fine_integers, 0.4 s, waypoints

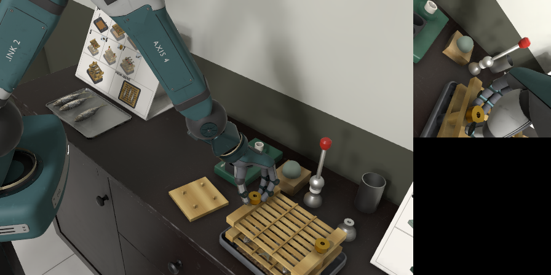R 546 -6 963, 1 -22 -97, 96 28 -5, 24, tips 15 27 125, 24 66 126, 6 65 126. Base. Camera 343 -625 1597, 12 79 -60, 99 -15 1
54555,-592,96280,17861,23928,-2568,2393,1497,2660,12493,2392,6624,12582,626,6483,12607,0,0,0

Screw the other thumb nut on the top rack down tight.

54505,-594,96229,19903,23389,-1859,453,1683,5110,11732,2194,5310,12266,530,5362,12132,-7,-1,2
